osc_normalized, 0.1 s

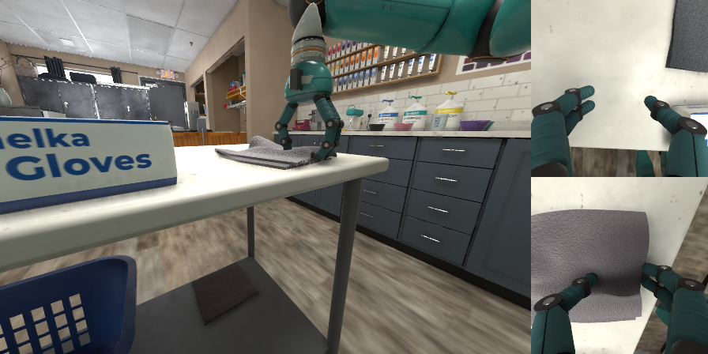R 412 -315 873, -2 0 -100, -97 -24 2, 61, tips 0 -40 145, 12 39 146, -12 39 147. L 498 290 972, 30 0 -96, 1 -100 0, 70, tips 0 44 146, 12 -42 147, -12 -43 147. Head -34 14. Camera 166 -53 906, 80 -55 -25, -56 -83 0

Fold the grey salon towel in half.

[0.001, 0.000, 0.032, 0.000, 0.000, 0.000, 0.02, 0.000, 0.000, 0.000, 0.000, 0.000, 0.000, 0.000, 0.000, 0.000, 0.000, 0.000, 0.000, 0.000, 0.000, 0.000, -0.10, 0.000, 0.000, 0.000, 0.000, 0.000, 0.000, 0.000, 0.000, 0.000, 0.000, 0.000]
